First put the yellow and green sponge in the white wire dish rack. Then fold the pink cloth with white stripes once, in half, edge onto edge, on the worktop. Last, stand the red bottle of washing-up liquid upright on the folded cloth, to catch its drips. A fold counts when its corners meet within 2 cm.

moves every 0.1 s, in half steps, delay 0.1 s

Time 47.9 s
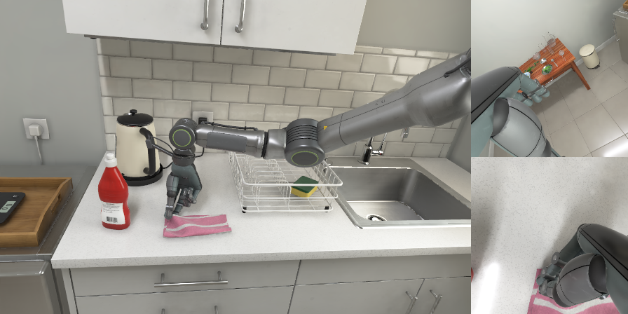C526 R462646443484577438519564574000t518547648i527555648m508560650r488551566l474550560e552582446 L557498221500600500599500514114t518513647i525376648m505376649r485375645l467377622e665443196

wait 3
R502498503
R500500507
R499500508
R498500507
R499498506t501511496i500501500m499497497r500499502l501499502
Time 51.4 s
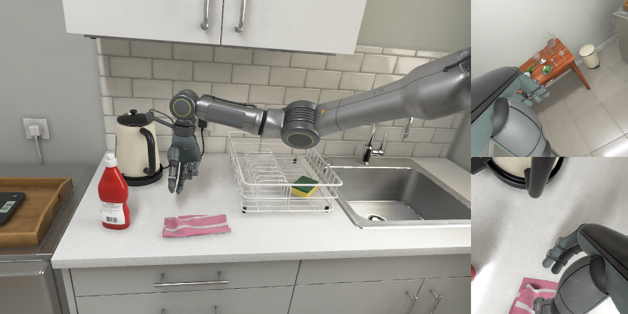C526 R462629454495577437504564577045t518524648i528587649m507587649r488548579l474547571e550573455 L557498221500600500599500514114t518513647i525376648m505376649r485375645l467377622e665443196

R507504472521476522500t500504500i500495500m500495500
R509506468524472525500t500504500i500496500
R508506464526470528500t500501500i500499500m500499500
R509506466526468528500t500505499i500498500m500497499r500500499l500500499
R508506464526468528500t500501500m500499500l501500500
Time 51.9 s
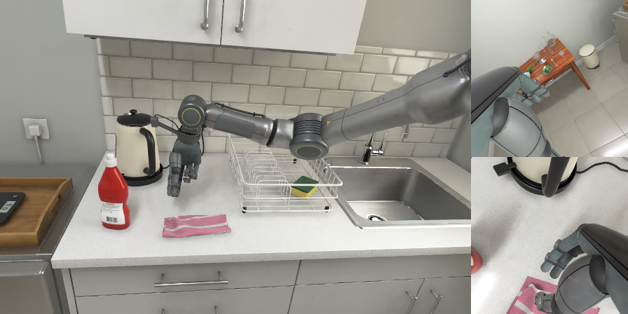C526 R463631450493585447484552584031t518531648i528580649m507579649r488548579l474547571e557582455 L557498221500600500599500514114t518513647i525376648m505376649r485375645l467377622e665443196

R509508466526468528500t500503500m500498500
R509508466526468531500t501507499i500496499m500497499r500500498l500500498
R509508466526468531500t500501500i500500501m500501500r500500501l500500501
R509508466527468530500t500498500i500501500r500500501l500500501
R509508466526468528500
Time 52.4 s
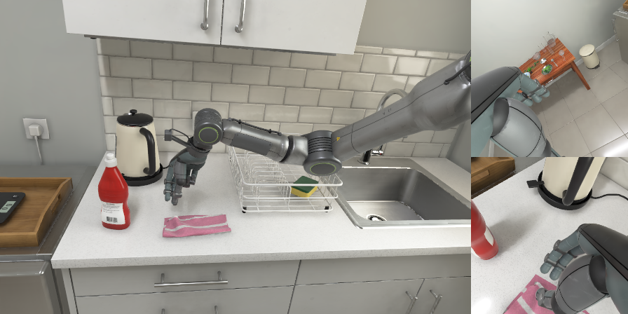C526 R464633444486591461456530585022t519537647i528577649m507576649r488548578l475547570e568593453 L557498221500600500599500514114t518513647i525376648m505376649r485375645l467377622e665443197

R509510466526468528500
R510512467526468528500
R508514471526468528500
R509516476523470528500
R509522478520476523500
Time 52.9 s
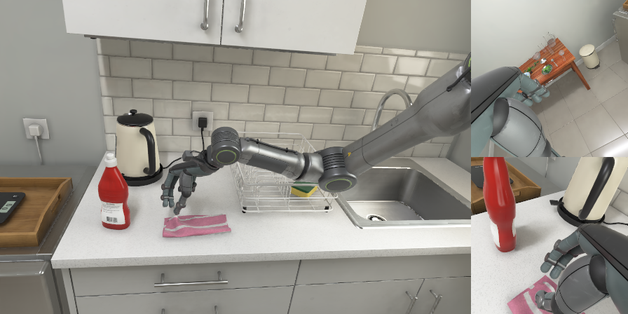C526 R465635438476594474435504576027t518533648i528578649m507578649r488548579l475547571e579602448 L557498221500600500599500514114t518513647i525376648m505376649r485375645l467377622e665443197

R507530480513484518500
R506536485
R503536490504496505500
R504526495
hold
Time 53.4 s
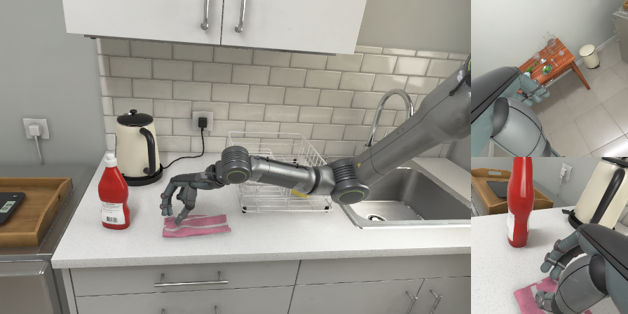C526 R465641435469593480427490568027t518533648i528578649m507578649r488548579l475547571e586608444 L557498221500600500599500514114t518513647i525376648m505376649r485375645l467377622e665442197

hold
hold
hold
R501500502
R501502502
R501506502501500502500
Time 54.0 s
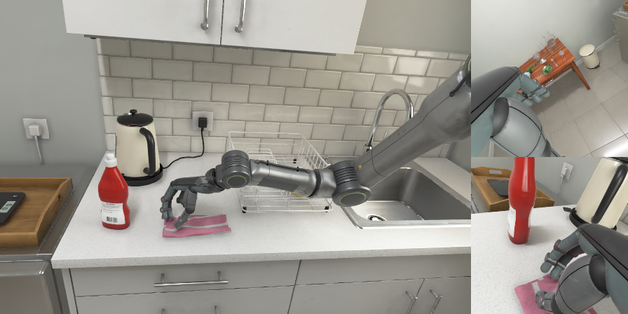C526 R465643435469593480427490568027t518533648i528578649m507578649r488548579l475547571e586609443 L557498221500600500599500514114t518513647i525376648m505376649r485375645l467377622e665442197

R501508502
R501510502501498502500
R501510502501498502500
R501510502
R501510502
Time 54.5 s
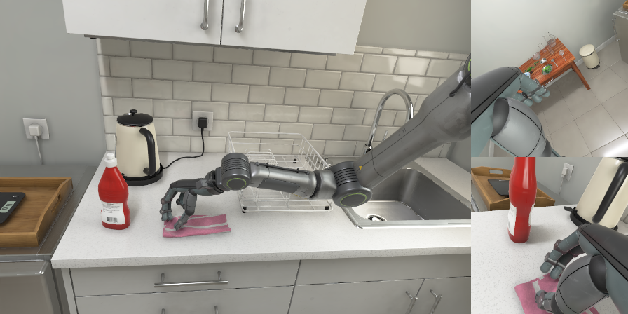C526 R465645435468593480427489567027t518533648i528578649m507578649r488548579l475547571e587609443 L557498221500600500599500514114t518513647i525376648m505376649r485375645l467377622e665442197

R501510502
R501510502
R503508500
R503508500
R503508500
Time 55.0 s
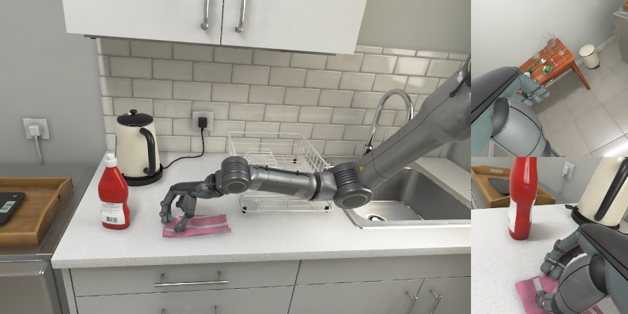C526 R465647435468593481426489567027t518533648i528578649m507578649r488548579l475547571e587610442 L557498221500600500599500514114t518513647i525376648m505376649r485375645l467377622e665442197

R501508502
R501498502
Rt499499501
hold
hold
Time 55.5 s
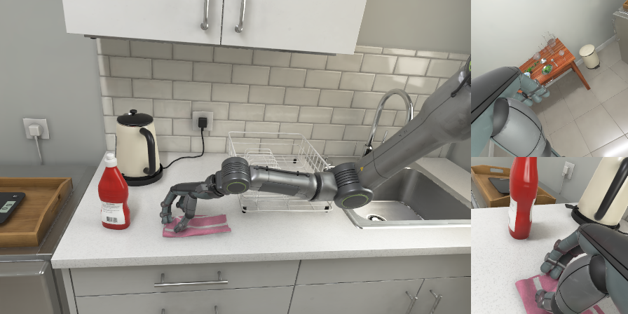C526 R465647435468593481426489567027t518534648i528578649m507579649r488548579l475547571e587610442 L557498221500600500599500514114t518513647i525376648m505376649r485375645l467377622e665442197

hold
hold
R501500502499500498500
Rt499497500i500501500m500501500
R501500504496502498500i500502500m500502500
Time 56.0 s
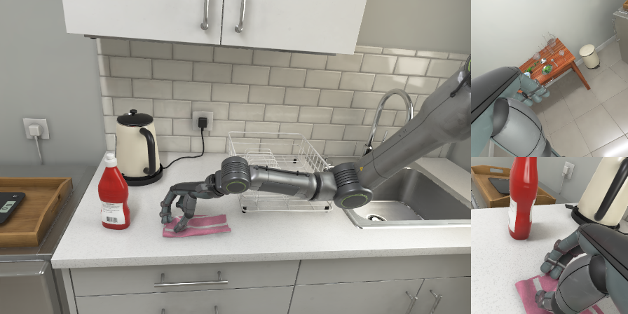C526 R465647435468593480426489567027t518534648i528578649m507579649r488548579l475547571e587610442 L557498221500600500599500514114t518513647i525376648m505376649r485375645l467377622e665442197

R499500506496502498500i500501500m500501500
R498500507496502498500t499494500i500503500m500503500
R498500507t499495500i500501500m500501500
R498500507498502497500t499493500i500504500m500505500
R498500507t500493500m500505500
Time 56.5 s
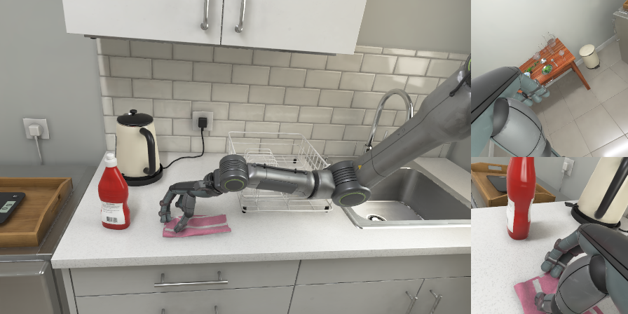C526 R464647436469593479427491568034t518529648i528581649m507581649r488548579l475547571e586609443 L557498221500600500599500514114t518513647i525376648m505376649r485375645l467377622e665442197

Rm500505500
R500498503
R501490502
R501482502498500501500m500502500
R500468503i500502500m500503500
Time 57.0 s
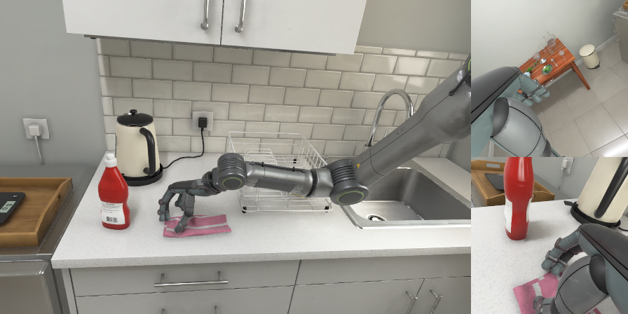C526 R464647436470593478427493568043t518524648i528584649m507586649r488548579l475547571e585608443 L557498221500600500599500514114t518513647i525376648m505376649r485375645l467377622e665442197

R499456506498502504500t500497500i500506500m500505500
R498446514495506506500t500496500i500508500m500505500
R496444521493510510500
R496450521493512510500m500502500
R497462520494510509500
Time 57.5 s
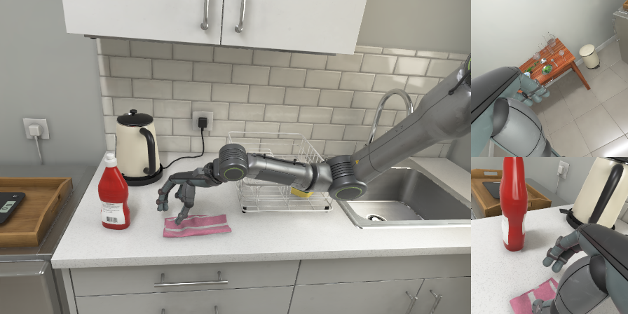C526 R463639438467591477429492570054t518520648i528592649m507592649r488548579l475547571e584606447 L557498221500600500599500514114t518513647i525376648m505376649r485375645l467377622e665443197

hold
R500488507
hold
hold
hold
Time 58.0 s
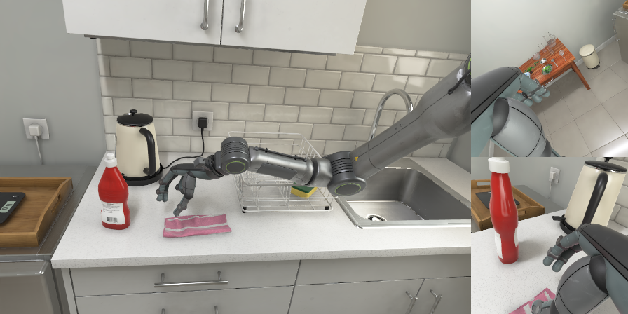C526 R462634440462590476433491574056t518519648i528593649m507593649r488548579l475547571e585605450 L557498221500600500599500514114t518513647i525376648m505376649r485375645l467377622e665442197

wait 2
R500496500498502504500t500498500i500501500m500502500
R497494500496506505500t500495500i500505500m500505500
R493488498492512513500t500492500i500508500m500508500
R489482496489518518500t500490500i500510500m500510500
R485476494484526525500t500489500i500511500m500511500
R481472492482530529500t500490500i500509500m500509500
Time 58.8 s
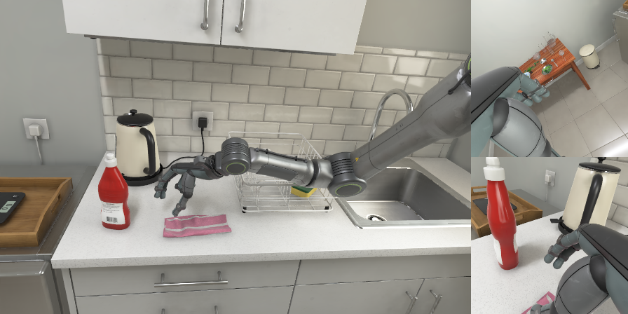C526 R461633440456587475437490577071t517511648i528601649m508601649r488548579l475547571e585605449 L557498221500600500599500514114t518513647i525376648m505376649r485375645l467377622e665442197

R480470490481532532500
R478470491480532533500
R480470490480534533500
R478470491478534534500
R477470490480534533500
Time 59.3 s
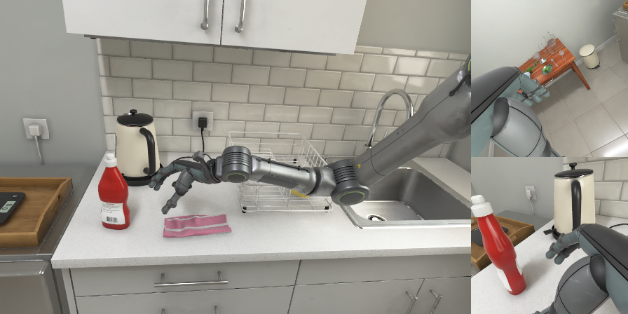C526 R456627438435572476457491590090t517501648i528609649m508610649r488548579l475547571e586609443 L557498221500600500599500514114t518513647i525376648m505376649r485375645l467377622e665442197

R477470490480534533500
R479472488481532532500
R483476490483528528500
R487482492487522522500
R492486496492516516500
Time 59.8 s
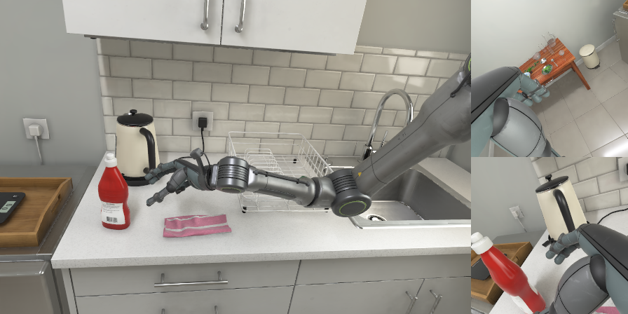C526 R450621437417553484479497598090t517501648i528609649m508610649r488548579l475547571e583611434 L557498221500600500599500514114t518513647i525376648m505376649r485375645l467377622e665442197

R496492498
hold
hold
hold
hold
hold
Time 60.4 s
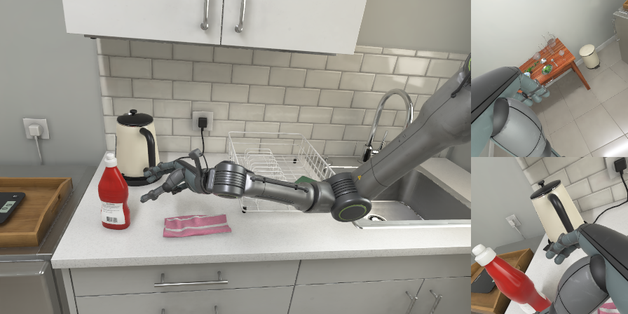C526 R448619436412547488486499599090t517501648i528609649m508610649r488548579l475547571e582612430 L557498221500600500599500514114t518513647i525376648m505376649r485375645l467377622e665443197

R501498502
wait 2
R494500502
R484504499
R463510498
R445516494t500502500i500498500m500498500
R434520492t500505500i500495500m500495500
R430518490t500505500i500495500m500495500
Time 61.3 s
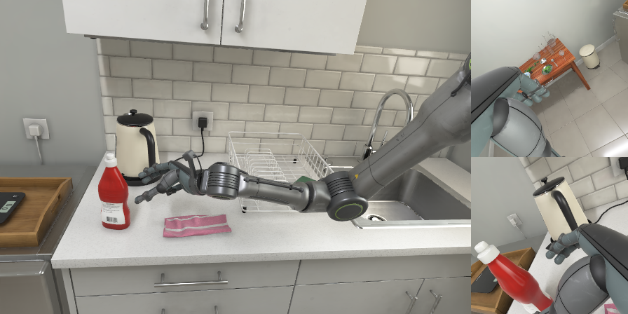C526 R444620436412547488486499599090t517501648i528609649m508609649r488548579l475547571e578610429 L557498221500600500599500514114t518513647i525376648m505376649r485375645l467377622e665442197

R433516490t500505500i500495500m500495500
R438512491i500498500m500499500r500500499
R451508494t501508500i500496500m500496500r500500498l500500498
R464504495t500501500i500499500m500499500r500500499l501500500
R479500498r500500501
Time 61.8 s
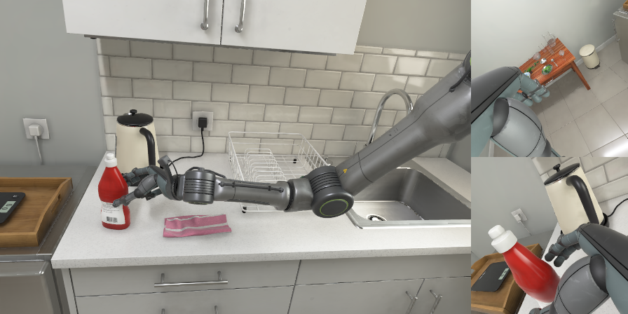C526 R430624434412547488486499599076t518509648i528602649m508603649r488548578l475547571e566605424 L557498221500600500599500514114t518513647i525376648m505376649r485375645l467377622e665443196

Ri500501500r500500501l500500501
R498498501t500499500
Rt500502500i500498500m500498500
Rt500506500i500494500m500495500
Rt500509500i500491500m500492500
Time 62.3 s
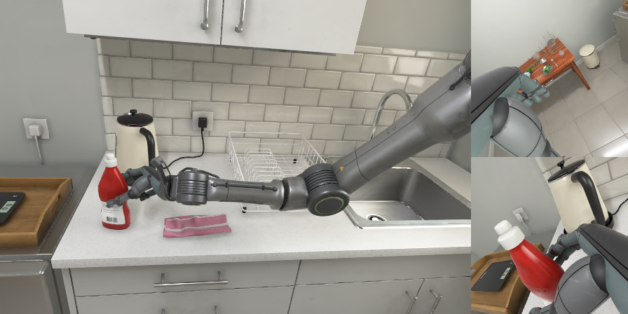C526 R427624434412547488486499599075t518509648i528602649m507602649r488548579l474546571e563603423 L557498221500600500599500514114t518513647i525376648m505376649r485375645l467377622e665443196

Rt500510500i500490500m500490500
Rt500511500i500489500m500489500
Rt500510500i500489500m500489500
Rt500509500i500488500m500489500
Rt500510500i500488500m500488500
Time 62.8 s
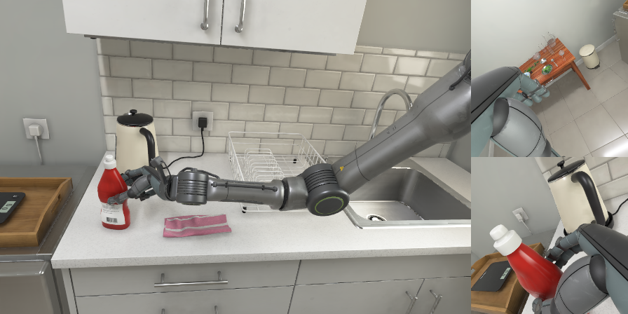C526 R427624434412547488486499599047t518523648i529588649m507588649r488548579l474546571e563603423 L557498221500600500599500514114t518513647i525376648m505376649r485375645l467377622e665443196

Rt500503499i499497499m500498499
Rt501513498i498493498m500494498r500500498l501500498
Rt502521496i498489497m499491497r500500496l501500497
Rt502522496i499487498m499489497
Rr500500496l501501497
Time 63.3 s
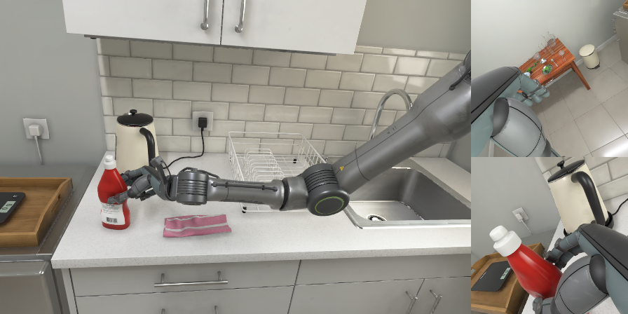C526 R427624434412547488486499599042t518524648i528584649m508583650r488548577l475547569e563603423 L557498221500600500599500514114t518513647i525376648m505376649r485375645l467377622e665443196

Rr500500497l501501497
Rr500500497l501501497
Rm500491497r500501497l500500497
Rr500501497l500500497
Rr500501497
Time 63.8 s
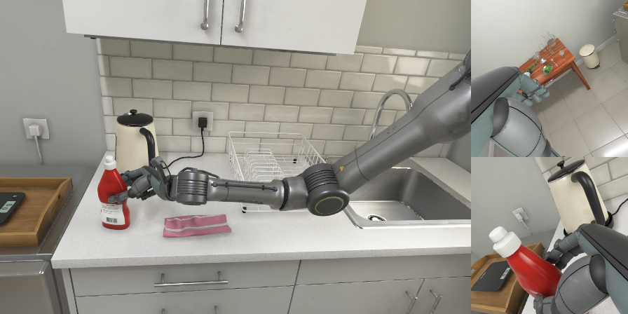C526 R427624434413547488486499599038t517526648i529582650m507582649r489548571l475548564e563603423 L557498221500600500599500514114t518513647i525376648m505376649r485375645l467377622e665443196

Rr499501497l500501498
hold
Rr499501498l500501499
Rr500502499l500501499
Rr500502499
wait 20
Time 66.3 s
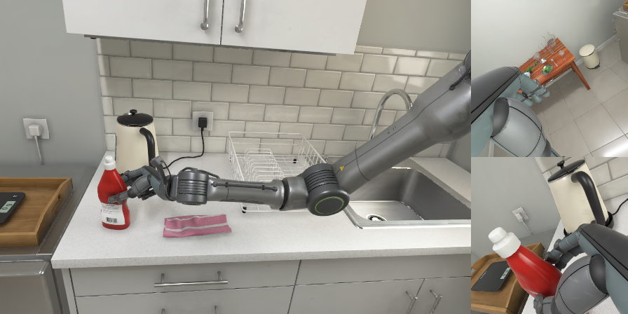C526 R427624434413547488486499599038t518526648i529582650m507582649r488551567l474549561e563603423 L557498221500600500599500514114t518513647i525376648m505376649r485375645l467377622e665443196

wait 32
R503488500
R504478502
R511460502
R522444503498502501500
R550442503497508500500
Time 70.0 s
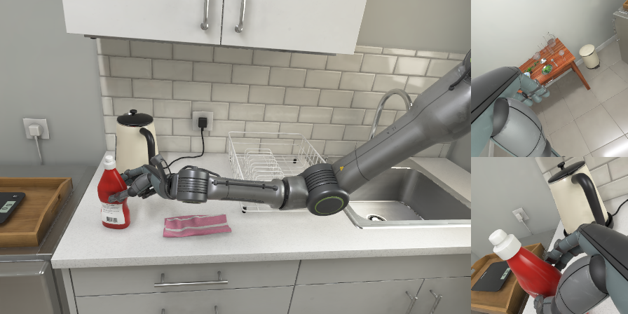C526 R428623434413547488486499599038t516526648i529582650m507582649r488551567l474549561e563603423 L557498221500600500599500514114t518513647i525376648m505376649r485375645l467377622e665443196

R578450507494514499500
R600468507493518498500
R610480507493518498500
R614490509493520498500
R614494509494520499500
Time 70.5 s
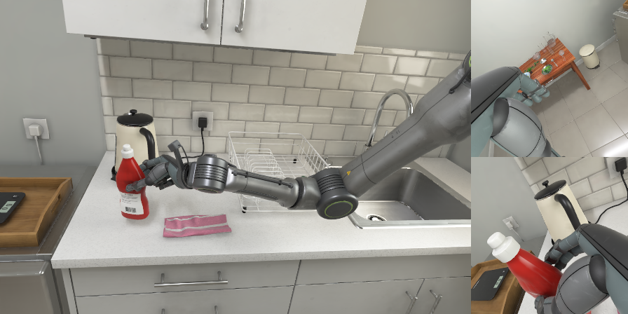C526 R441615435413548494495503600038t516526648i529582650m507582649r488551567l474549561e572608426 L557498221500600500599500514114t518513647i525376648m505376649r485375645l467377622e665443196

R616494511494520499500
R616494511493520498500
R617492509493520498500
R616494508493520498500
R612496509495520496500
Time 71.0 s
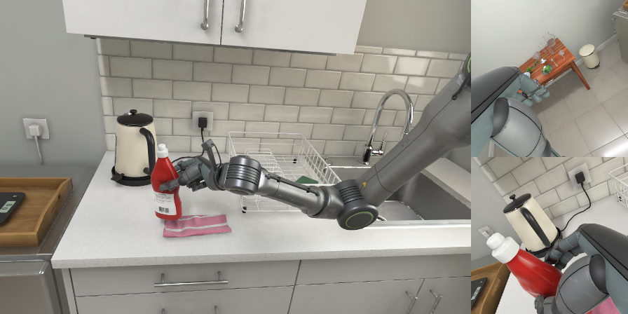C526 R464614437413550504508507599038t516526648i529582650m507582649r488551567l474549561e587615426 L557498221500600500599500514114t518513647i525376648m505376649r485375645l467377622e665443197

R604502509495520496500
R583518508496516498500
R562532506497512500500
R536536505
R520534503
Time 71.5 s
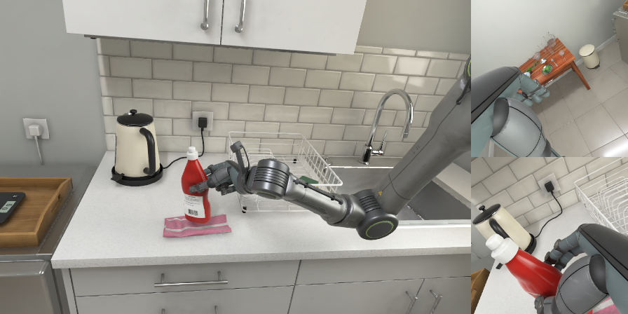C526 R482616439415552512520510597038t516526648i529582650m507582649r488551567l474549561e599620423 L557498221500600500599500514114t518513647i525376648m505376649r485375645l467377622e665442197

hold
R506510501
Rm500490497
hold
hold
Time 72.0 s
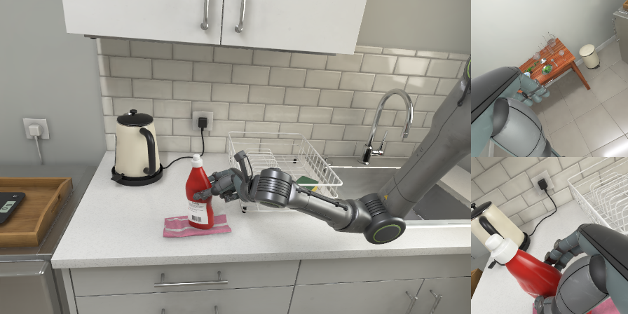C526 R484621439415552513521510597038t516526648i529582650m507582650r488551567l474549561e603621422 L557498221500600500599500514114t518513647i525376648m505376649r485375645l467377622e665442197

Rt503519496
hold
hold
hold
hold
hold
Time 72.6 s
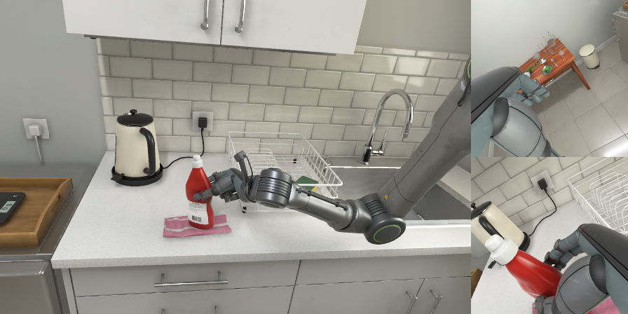C526 R484621439415552513521510597038t516526648i529581650m508582650r488551567l474549561e603621422 L557498221500600500599500514114t518513647i525376648m505376649r485375645l467377622e665442197

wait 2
R503498500498500501500
R504500502496500501500
R504502502492500503500
R504504502491500504500
R503506500
R503508500495500504500
R503510500
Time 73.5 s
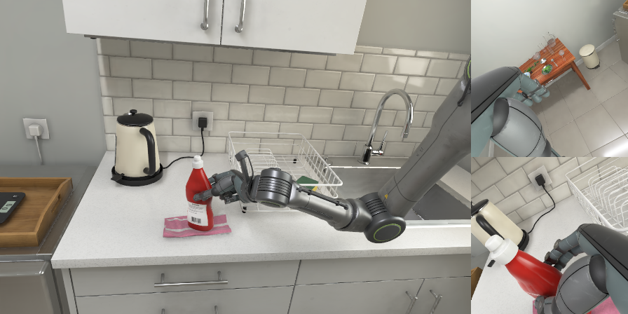C526 R484622439414551511521515597038t516526648i529581650m508583650r488551567l474549561e603621423 L557498221500600500599500514114t518513647i525376648m505376649r485375645l467377622e665442197

R503510500
R503512500
R501496502
hold
hold
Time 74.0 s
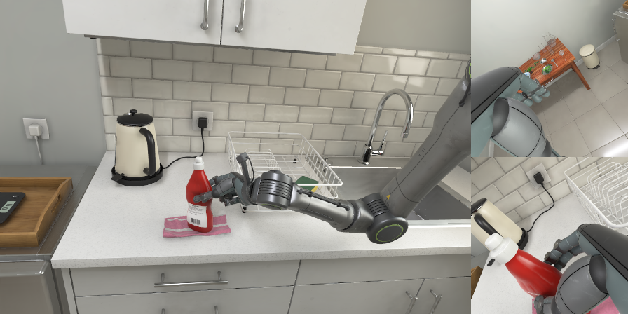C526 R485623439414550511521516597038t517526648i529581650m508582650r488551567l474549561e604621422 L558498221500600500599500514114t518513647i525376648m505376649r485375645l467377622e665442197

hold
hold
hold
hold
hold
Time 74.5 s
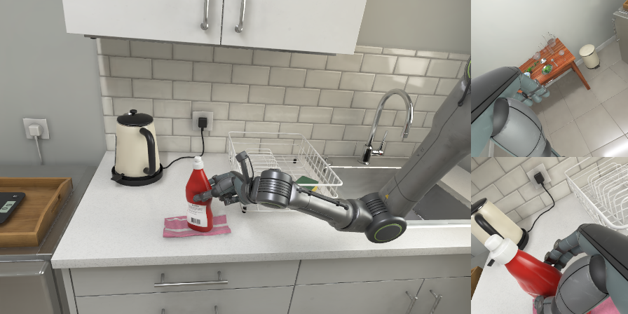C526 R485623439414550510521516597038t516526648i529581650m508583650r488551567l474549561e604621423 L557498221500600500599500514114t518513647i525376648m505376649r485375645l467377622e665442197

hold
hold
hold
hold
hold
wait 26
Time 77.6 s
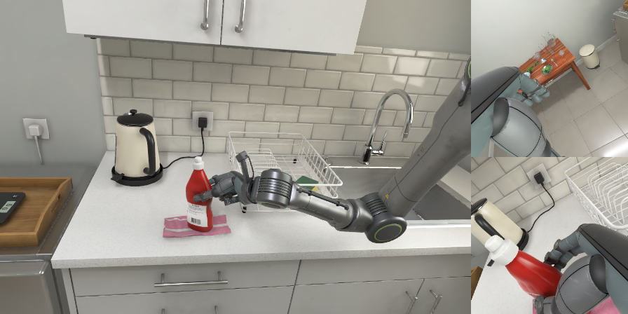C526 R485623439414550510521516596038t516526648i529581650m508583650r488551567l474549561e604621423 L557498221500600500599500514114t518513647i525376648m505376649r485375645l467377622e665442197

hold
hold
hold
hold
hold
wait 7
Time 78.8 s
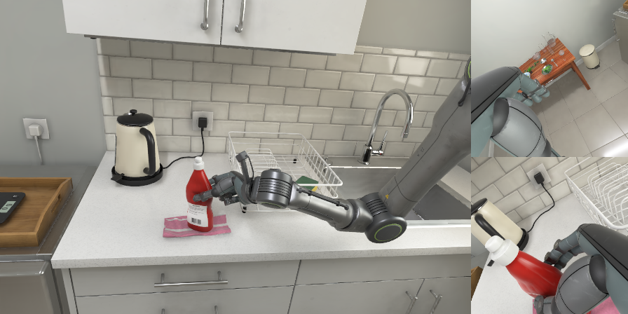C526 R485623439414550511521516597038t517526648i529581650m508583650r488551567l474549561e604621423 L557498221500600500599500514114t518513647i525376648m505376649r485375645l467377622e665442197

hold
hold
hold
hold
hold
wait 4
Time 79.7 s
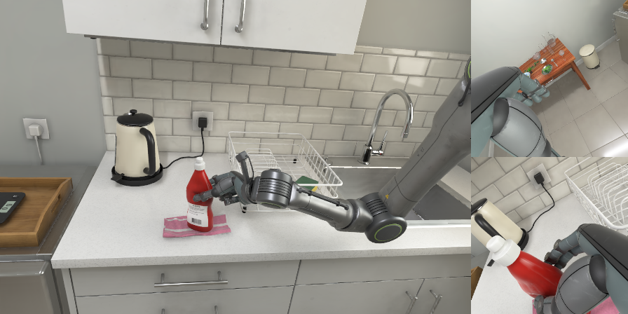C526 R485623439414550511521516597037t517526648i529580650m508583650r488551567l474549561e604621423 L557498221500600500599500514114t518513647i525376648m505376649r485375645l467377622e665442197

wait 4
R506500501500500503500
R508500501501500504500
R510502500500500507500
R510504500500500507500
R507504500t502513497i499496498m499494497r500499502l501499502
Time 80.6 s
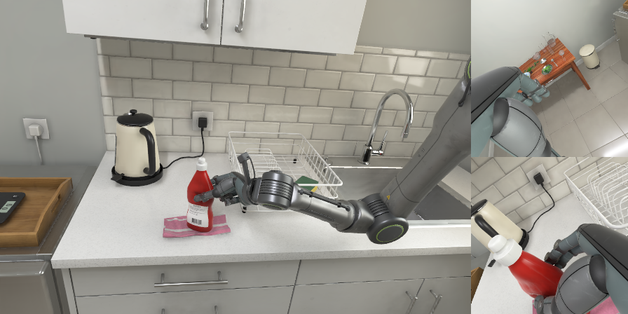C526 R485623439413548511521516597037t516526648i529580650m508583650r488551567l474549561e605621422 L557498221500600500599500514114t518513647i525376648m505376649r485375645l467377622e665442197

Rt502502499i499504499m500502498r500496504l501499504
Rt502495500i500509500m500507499r500498510l501497507
Rt502495500i500508500m500507499r500499508l501498508
Rt501495500i500507500m500505500r500500506l500499505
Rt500498500i500502500m500502500l500500502
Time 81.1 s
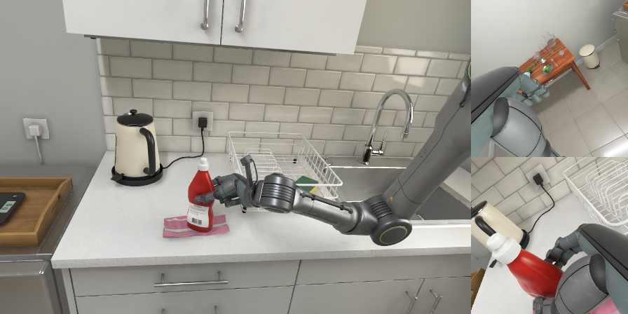C526 R486624439412546511520516597048t518522648i528589649m508589649r488548576l475546568e607622422 L557498221500600500599500514114t518513647i525376648m505376649r485375645l467377622e665442197

Rl500500501
Rt500498500i500501500m500501500r500500501
Rt500495500i500505500m500505500
Ri500506500
Ri500504500
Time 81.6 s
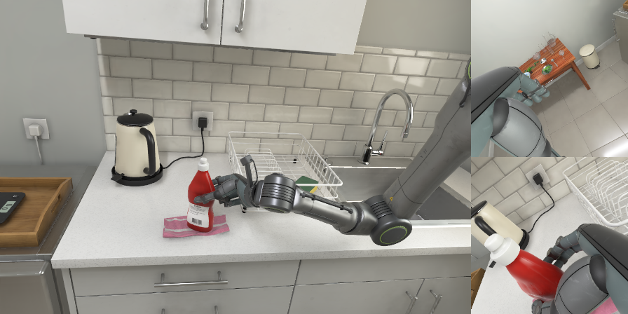C526 R486624439412546511520516597057t518518648i528593649m508593649r488548579l475546571e607622422 L557498221500600500599500514114t518513647i525376648m505376649r485375645l467377622e665442197

hold
hold
R504498502t500499500i500501500m500501500
R510492500t500495500i500504500m500505500
R520482497t500492500i500508500m500508500
R534470495t500490500i500509500m500509500
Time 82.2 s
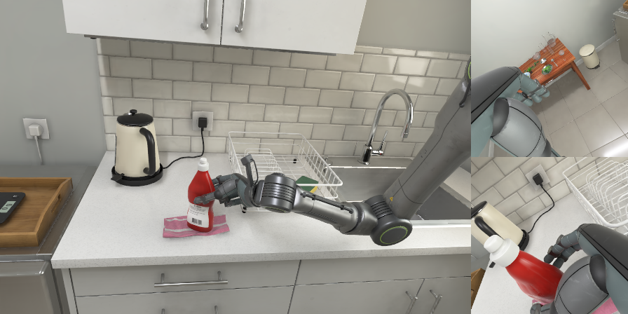C526 R486623439412546511520516597069t518513648i528599649m508599649r488548579l475546571e607622422 L557498221500600500599500514114t518513647i525376648m505376649r485375645l467377622e665442197

R545460494
R551452494
R553448498500498500500t501500500i499500500
R552440509500494497500t500497500i500503500m500503500
R551434522500490493500t500494500i500506500m500507500
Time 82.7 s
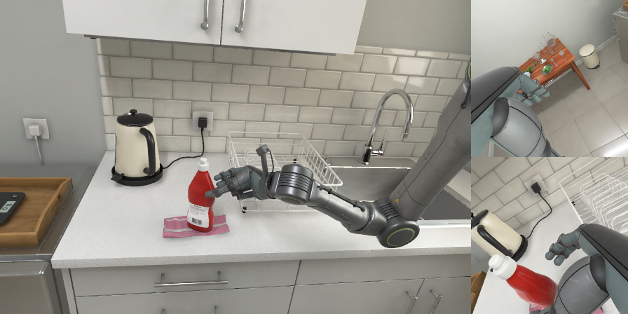C526 R495615437412547510520516597084t518505648i528607649m508607649r488548579l475546571e611623421 L557498221500600500599500514114t518513647i525376648m505376649r485375645l467377622e665442197

R547428540499486488500t500493500i500507500m500507500
R543424550499482486500t500495500i500505500
R540422557498480484500
R538424557500480483500
R536428555500480483500
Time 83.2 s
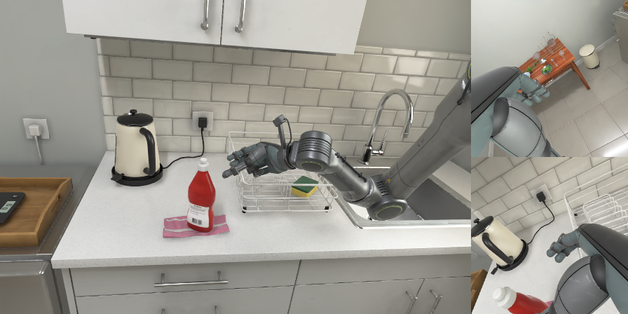C526 R504601445415553501511516598099t518497648i528615649m508614649r488548579l475546571e612617442 L557498221500600500599500514114t518513647i525376648m505376649r485375645l467377622e665442197

R530436547499482486500
R526448538499486488500
R519464526498490491500
R511478514
hold
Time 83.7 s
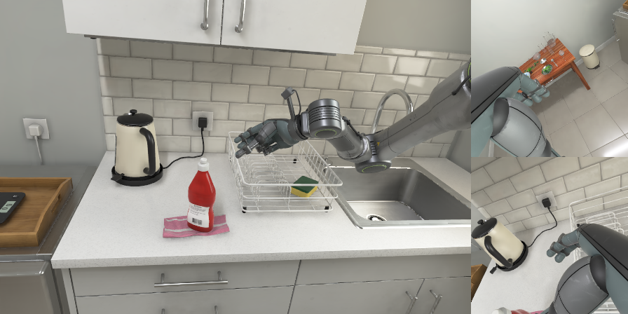C526 R509591452420560493503516599100t518497648i528615649m508614649r488548579l475546571e611597472 L557498221500600500599500514114t518513647i525376648m505376649r485375645l467377622e665442197

hold
hold
hold
hold
hold
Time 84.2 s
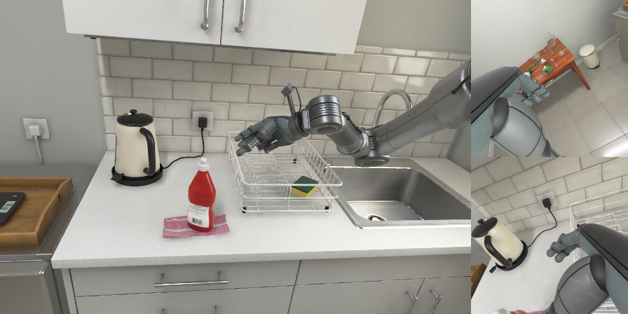C526 R509591453421561492502516599100t518497648i528615649m508614649r488548579l475546571e610594475 L557498221500600500599500514114t518513647i525376648m505376649r485375645l467377622e665442197

hold
hold
hold
hold
hold
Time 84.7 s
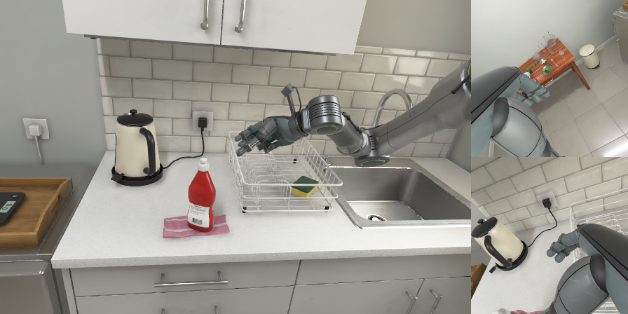C526 R509591453421561492502516599100t518497648i528615649m508614649r488548579l475546571e610594475 L557498221500600500599500514114t518513647i525376648m505376649r485375645l467377622e665442197

hold
hold
hold
hold
hold
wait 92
done
